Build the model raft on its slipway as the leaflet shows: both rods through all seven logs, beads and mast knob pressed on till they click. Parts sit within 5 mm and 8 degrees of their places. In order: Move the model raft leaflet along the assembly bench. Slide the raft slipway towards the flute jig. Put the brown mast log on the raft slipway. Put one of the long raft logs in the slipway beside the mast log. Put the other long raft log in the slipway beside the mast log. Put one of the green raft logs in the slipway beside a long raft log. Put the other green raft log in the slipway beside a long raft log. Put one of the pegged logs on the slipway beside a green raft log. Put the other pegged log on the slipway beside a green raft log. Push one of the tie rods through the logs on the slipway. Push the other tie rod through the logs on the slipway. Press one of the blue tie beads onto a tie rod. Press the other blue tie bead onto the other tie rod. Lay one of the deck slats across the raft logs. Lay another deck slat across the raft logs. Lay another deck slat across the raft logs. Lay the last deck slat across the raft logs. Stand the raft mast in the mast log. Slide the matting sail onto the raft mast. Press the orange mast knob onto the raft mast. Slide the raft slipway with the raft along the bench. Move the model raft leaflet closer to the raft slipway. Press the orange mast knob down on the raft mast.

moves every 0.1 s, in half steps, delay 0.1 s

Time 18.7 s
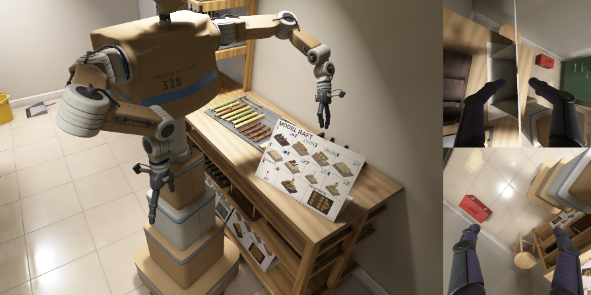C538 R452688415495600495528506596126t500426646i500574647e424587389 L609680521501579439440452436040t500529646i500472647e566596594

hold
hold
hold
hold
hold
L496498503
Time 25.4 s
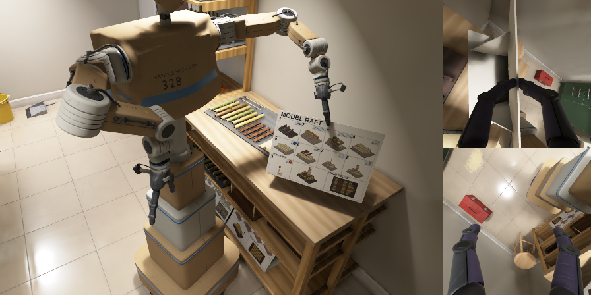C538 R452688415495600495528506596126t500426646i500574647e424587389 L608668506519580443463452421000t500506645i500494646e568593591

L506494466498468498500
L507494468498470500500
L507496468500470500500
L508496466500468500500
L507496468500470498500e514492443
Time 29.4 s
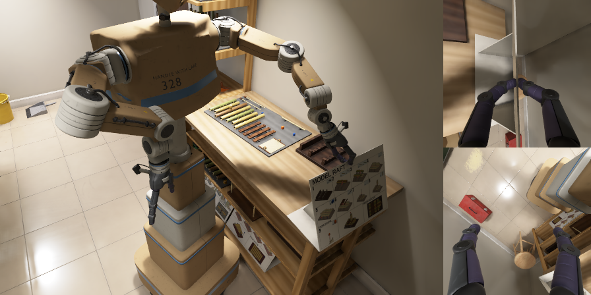C538 R452689415495600495528506596126t500426646i500574647e424587389 L621691473560579485546451426000t500506645i500494645e564608530

L491508520
hold
L499502506
hold
hold
L498496502500500500500
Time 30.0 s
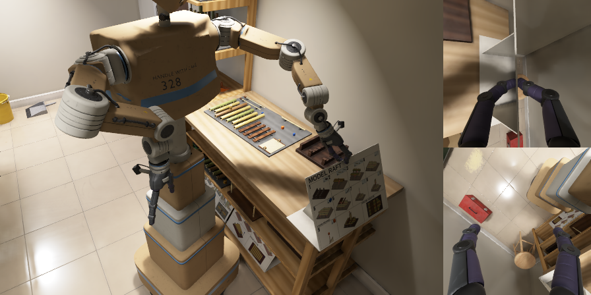C538 R452689415495600495528506596126t500426646i500574647e424587389 L620692476560579485546451426000t500506645i500494646e565608533

hold
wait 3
L496494503
hold
hold
hold
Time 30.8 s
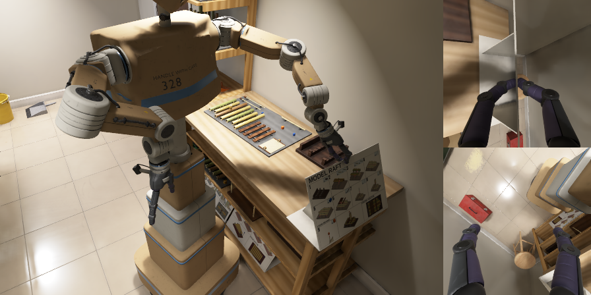C538 R452689415495600495528506596126t500426646i500574647e424587389 L620692476560579485546451426000t500506645i500494646e566607533

R508476497502504500500 Lt500476485i500533478
R519452491502506500500 L498498502t500490495i500514493
R528432487504508501500 Lt500501500i500499500
R534422486504510501500 L497496505t500503500i500497500
R530432487504510501500 L494484511t500505500i500496500
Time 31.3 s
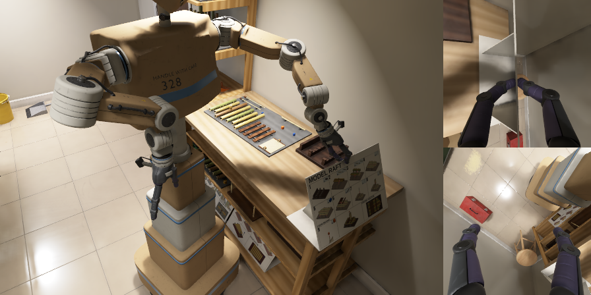C538 R457678413495600498533504594126t500426646i500574647e422581390 L620692476560579485546451426000t500508646i500492646e566607533

R521450490502508502500 L491468518t500516500i500485500
R510472496 L486456527502500502500t500520500i500478499
L482454538505498503500t500515500i500477499
L485462553507498505500t500507500i500489500
L492476568512498508500i500499500
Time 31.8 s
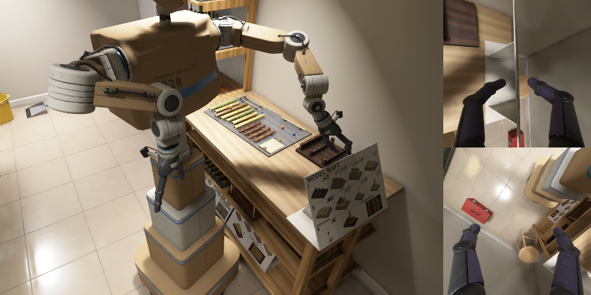C538 R461669411494600499537503593126t500426646i500574647e422575391 L617683482559580486547452426042t500527646i500469646e569602539

L497494588516498511500i500504501
L500508604519496513500
L503516609519496515500
L503516607519496515500
L503516607521496515500
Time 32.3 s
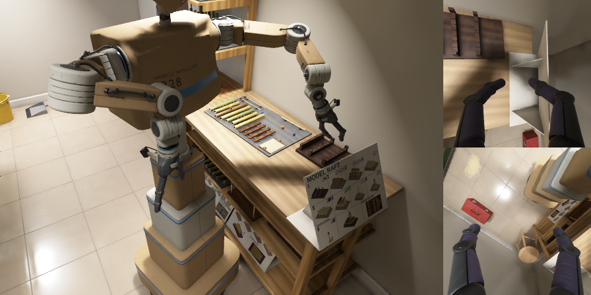C538 R461669411494600499537503593126t500426646i500574647e422575391 L617685508550586500553469421040t500528646i500471647e572598553

L502514605521498513500
L503514607521496513500
L502514603519496513500
L501514595517496513500
L501512587516498511500
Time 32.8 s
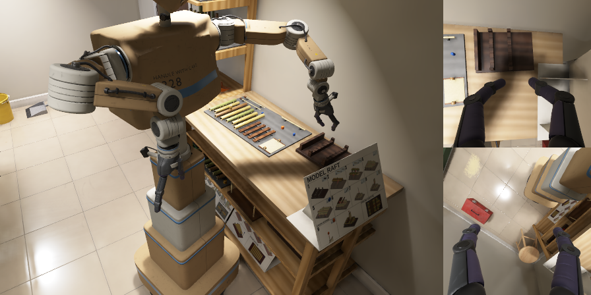C538 R461669411494600499537503593126t500426646i500574647e422575391 L619689536539590517558490419040t500528646i500472647e573598565

L501508565514498508500
L500504545509498506500
L496500523
hold
hold
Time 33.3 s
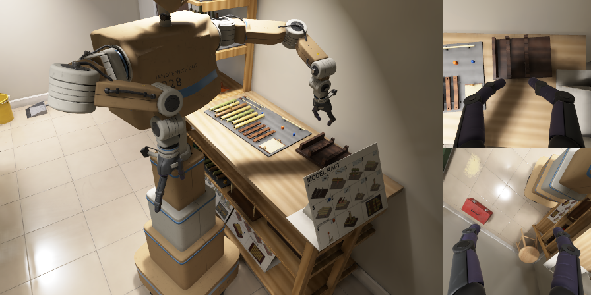C538 R461669411494600499537503593126t500426646i500574647e422575391 L619692549533591525559500419040t500528646i500472647e573599570

hold
L498496500
hold
R496500499
hold
R496498499
hold
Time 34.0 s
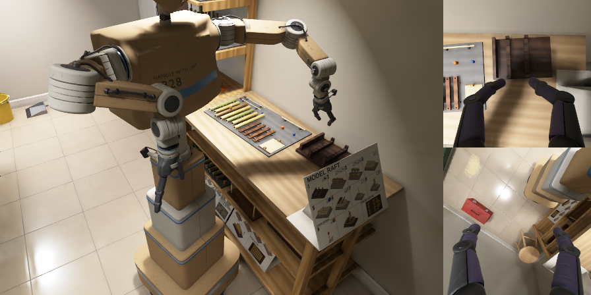C538 R461669411494600499537503593126t500426646i500574647e422575391 L620692549533591525559500419040t500528646i500472647e573599570

hold
R496498501
R496504501e500512498 L496502501e500506490
R496516501e499536494 L496514501e501522492
R496528501e497558492 L496526499e499542496
R498540500e497572492 L496538501e500556498
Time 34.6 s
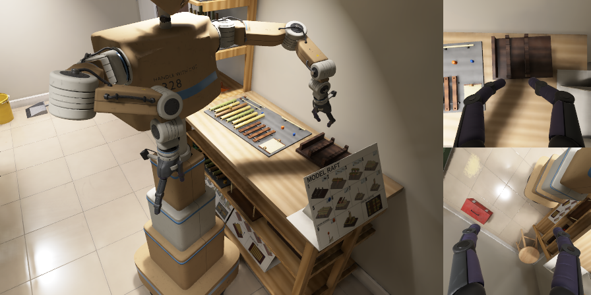C538 R461673410494600499537503593126t500426646i500574647e421582390 L619696549533591525559501419040t500528646i500472647e573603570

R496550501e499580492 L496548501e500562498
R496554501e501578494 L498552500e499562496
R496552501e501572496 L498550500e499560494
R498548500e501566496 L496546501e499556496
R496540501e502558498 L496538501e500550498
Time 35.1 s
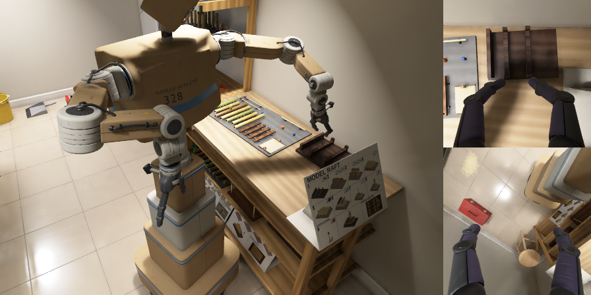C538 R461686410494600499537503593126t500426646i500574647e420598389 L620708549533591525559501419040t500528646i500472647e572616571

R496540501e502552498 L496538501e499550496
R496534501e502542500 L496532501e499544496
R498530500e502534500 L496528501e501540496
R498536500e502540500 L498534500e501546496
R498542500e502544500 L498540500e499552496
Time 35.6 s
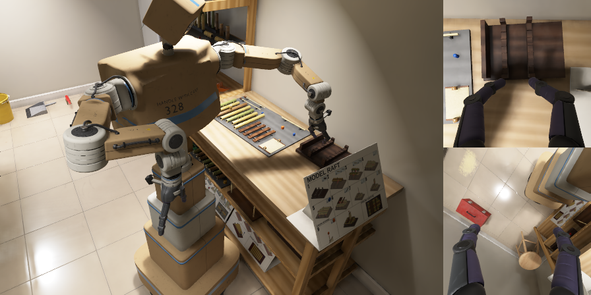C538 R461698410494600499537503593126t500426646i500574647e420613388 L619720549533591525559501419040t500528646i500472647e572631572

R496540501e502542500 L496538501e499552496
R496536501e502540500 L496536501e499550496
R498528500e500534500 L496528501e500544498
R498520500e500526500 L496518501e500536498
Le500522498
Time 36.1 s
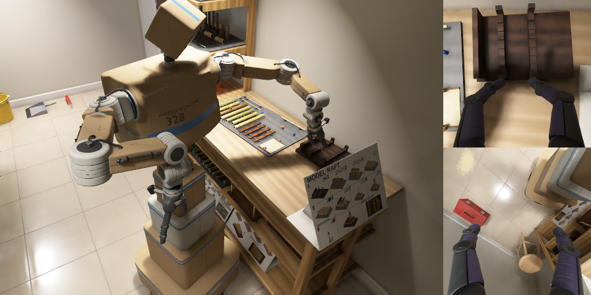C538 R461707410494600499537503593126t500426646i500574647e420623388 L619729549534591525559500419040t500528646i500472647e572643573

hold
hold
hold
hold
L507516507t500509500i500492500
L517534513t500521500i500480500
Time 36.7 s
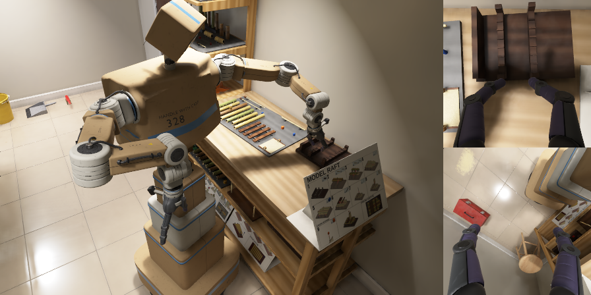C538 R461707410494600499537503593126t500426646i500574647e420623388 L620730549534591525559500419040t500528646i500472647e572645573

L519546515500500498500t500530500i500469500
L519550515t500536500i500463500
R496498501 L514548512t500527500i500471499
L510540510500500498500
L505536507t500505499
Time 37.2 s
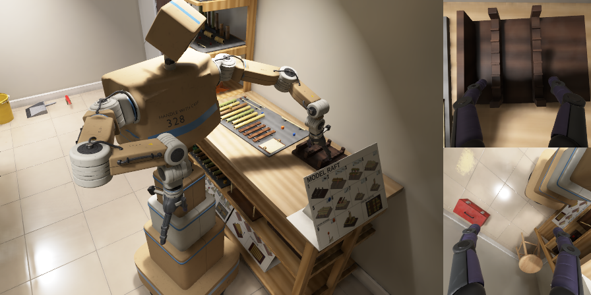C538 R461707410494600499537503593126t500426646i500574647e420623388 L625743552534591525559501420126t500572647i500429647e571651569

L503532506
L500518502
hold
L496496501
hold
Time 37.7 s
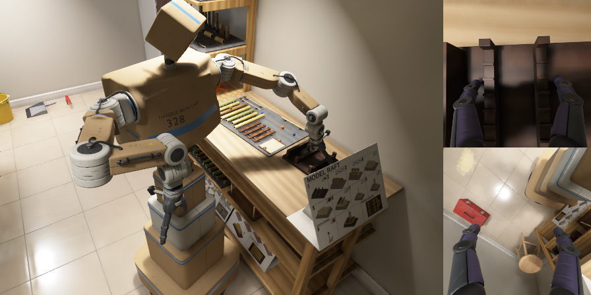C538 R461707410494600499537503593126t500426646i500574647e420623388 L626749553534591525559500420126t500575646i500426646e570654567

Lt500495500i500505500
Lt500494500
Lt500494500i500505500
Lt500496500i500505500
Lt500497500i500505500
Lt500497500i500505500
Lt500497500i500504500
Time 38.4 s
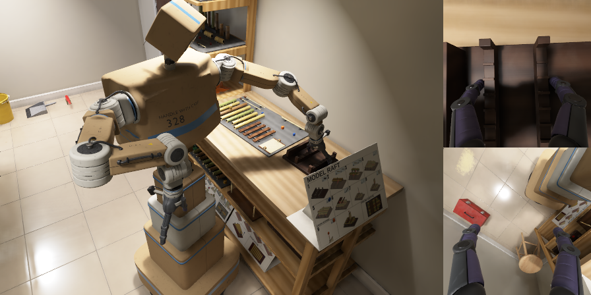C538 R461707410494600499537503593126t500426646i500574647e420623388 L626749553534591525559500420114t500566646i500436647e570654567

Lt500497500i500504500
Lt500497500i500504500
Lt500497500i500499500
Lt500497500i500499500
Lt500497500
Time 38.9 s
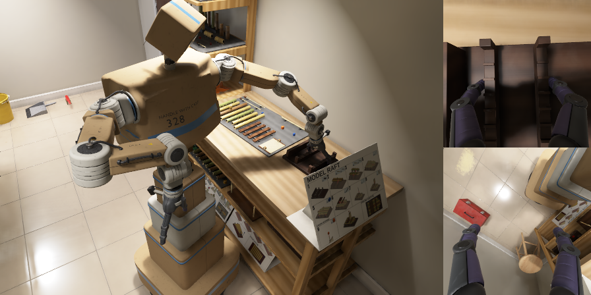C538 R461707410494600499537503593126t500426646i500574647e420623388 L626749553534591525559500420105t500559646i500438647e570654567

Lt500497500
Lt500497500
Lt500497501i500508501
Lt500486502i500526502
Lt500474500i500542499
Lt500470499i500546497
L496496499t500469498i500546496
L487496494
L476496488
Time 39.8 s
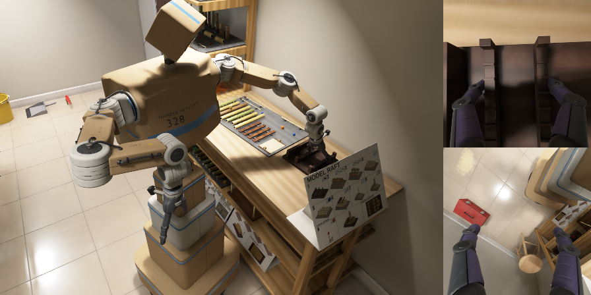C538 R461707410494600499537503593126t500426646i500574647e420623388 L626749554534590525559500420099t500557647i500441647e570654567

L462496480500502500500
L451498474
L439498466500504500500
L432498461
L428498460500504502500
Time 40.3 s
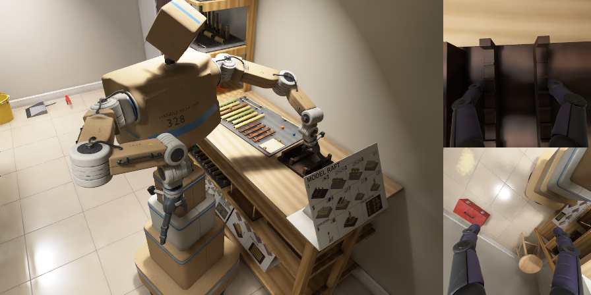C538 R461707410494600499537503593126t500426646i500574647e420623388 L617749549535590525558500419099t500557647i500441647e570654569

L428498460
L428498458500504502500
L428498458
L428498458500504500500e501502461
L426498458e503492451
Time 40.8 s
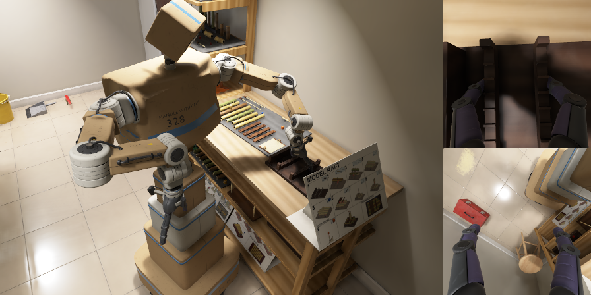C538 R461707410494600499537503593126t500426646i500574647e420623388 L598749537536590524556500417099t500557647i500441647e569656564

L428498460500504502500e502490445
L430500462e500492441
L440500468e498490445
L448498473500502500500e495494450
L462498478e495496462
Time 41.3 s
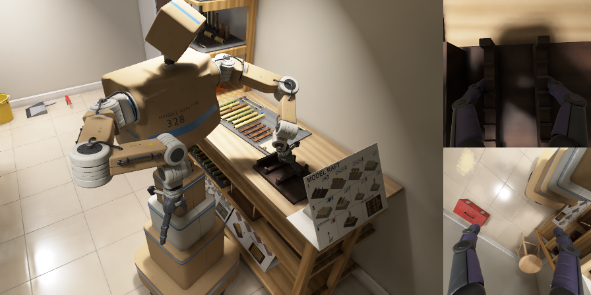C538 R461707410494600499537503593126t500426646i500574647e420623388 L582749528536590523554500416099t500557647i500441647e569654551

L471500485e497494470
L480500491e497498482
hold
hold
hold
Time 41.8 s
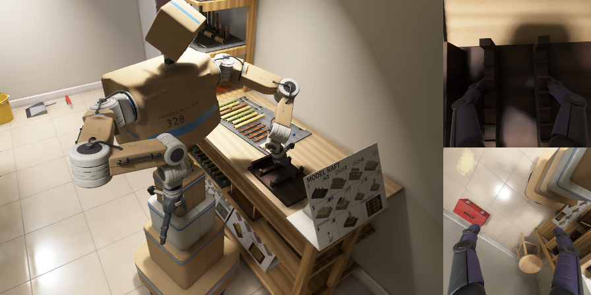C538 R461707410494600499537503593126t500426646i500574647e420623388 L578749526537590523553500415099t500557647i500441647e569653547

L498496500500500500500
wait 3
Lt500482500i500529500
Lt500497500i500505501
Lt500502500i500498500
Lt500504500i500496500
Lt500509500i500493500
Lt500515500i500487500
L498498502t500511500i500490499
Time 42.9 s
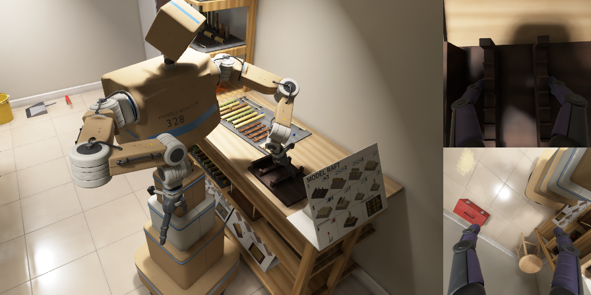C538 R461707410494600499537503593126t500426646i500574647e420623388 L578749526537590523553500415109t500562646i500436647e569653547

Lt500507500i500495500
hold
hold
hold
hold
L498490500
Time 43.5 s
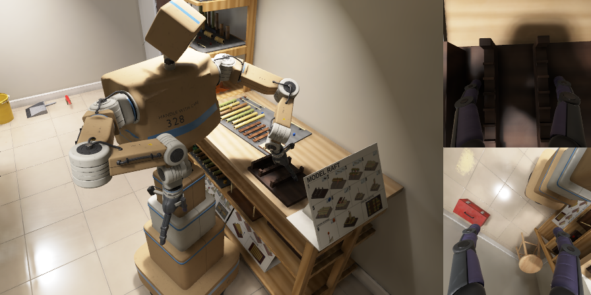C538 R461707410494600499537503593126t500426646i500574647e420623388 L578749526537590523553500415126t500574647i500426647e569653547

L496476501498500502500e506478497
L496460501e509458492
L498444502e510442490
L498438502e508436486
L500436502e506432489
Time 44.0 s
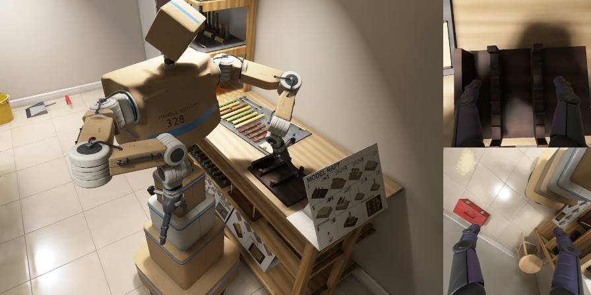C538 R461707410494600499537503593126t500426646i500574647e420623388 L577740526536591522553499415126t500574647i500426647e570645546

L500440502e502434487
L501450504e500440486
L501464504e498460490
Re502498500 Le497482494
L498494500
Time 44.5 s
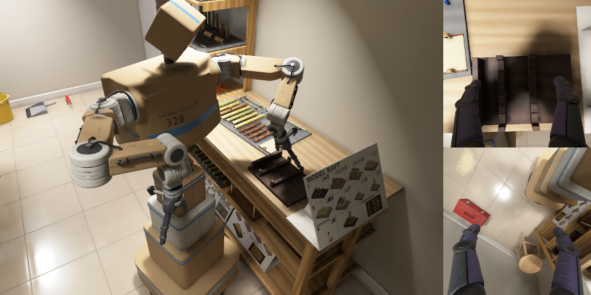C538 R461707410494600499537503593126t500426646i500574647e420623388 L578727526536591522553500415126t500574647i500426647e571629544

hold
hold
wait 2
L499498504
hold
hold
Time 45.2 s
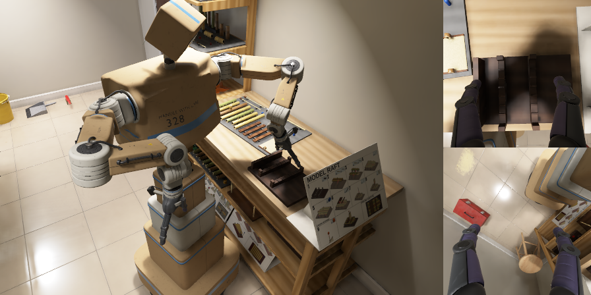C538 R461707410494600499537503593126t500426646i500574647e420623388 L578727526536591523553500415126t500574647i500426647e571629544

hold
L508498501496490503500t500491500i500509500
L518500499491476506500t500488500i500512500
L528500499487464508500t500490499i500510499
L536500498483454509500t500492499i500509499
L540500499480448512500t500494499i500510499
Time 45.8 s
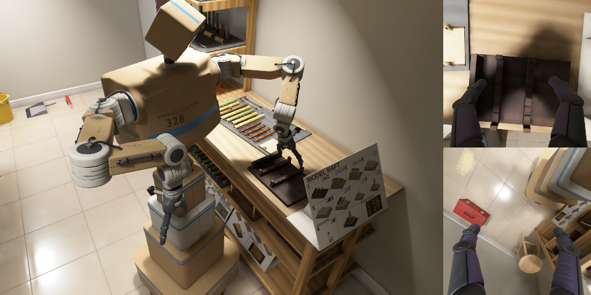C538 R461707410494600499537503593126t500426646i500574647e420623388 L582728526527594523569498428108t500563646i500438647e572629550

L542502499478446512500t500494500i500511500
L544500498478444512500t500494500i500512500
L544500498478444512500t500493500i500512500
L542502499478446512500t500493500i500512500
L540502499478446512500t500492500i500512500
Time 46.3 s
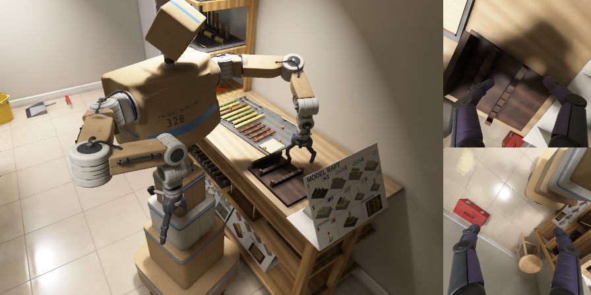C538 R461707410494600499537503593126t500426646i500574647e420623388 L593729525508599514594497467084t500554646i500453647e573631558

L540500499479446508500t500492500i500512500
L540500499478444504500t500492500i500512500
L540500499477442498500t500492500i500512500
L540502499477444494500t500491500i500512500
L538502499478446490500t500488500i500505500
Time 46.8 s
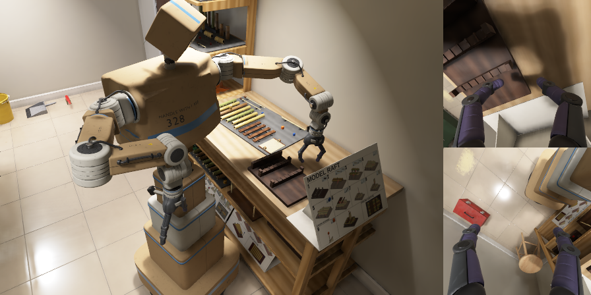C538 R461707410494600499537503593126t500426646i500574647e420623388 L605730523500600493597502524052t500540646i500472647e573636566

L538500497478446488500t500488500i500505500
L536500498477446486500t500488500i500503500
L536502498479444485500t500498499i500505499
L536502498479446485500t500490497i500518494
L538502495477446486500t500497499i500504499e495512519
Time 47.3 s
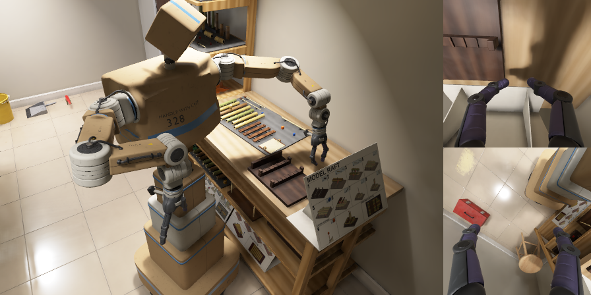C538 R461707410494600499537503593126t500426646i500574647e420623388 L616731522516596479577502564030t500526646i500479647e572640575

L534500496479448485500t500487497i500515495
L530498497481454487500t500500502i500491503
L524500498484462491500t500501502
L516500497488474492500
L506498499495486495500i500495501
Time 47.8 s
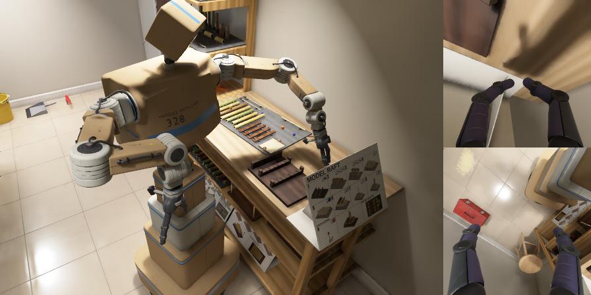C538 R461707410494600499537503593126t500426646i500574647e420623388 L626732521538589474540510591021t500520646i500482646e571643579

hold
hold
hold
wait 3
L498494498
hold
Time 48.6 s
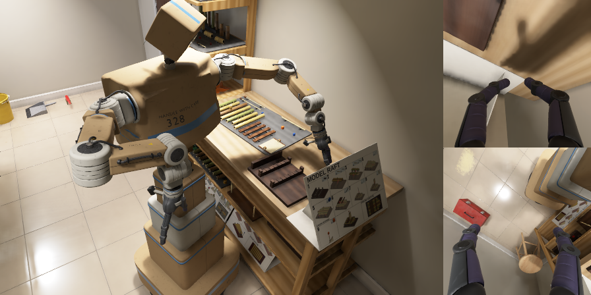C538 R461707410494600499537503593126t500426646i500574647e420623388 L627732521540588474537510592025t500521646i500480646e571644579

L496496499
hold
hold
B499500503
B498499513
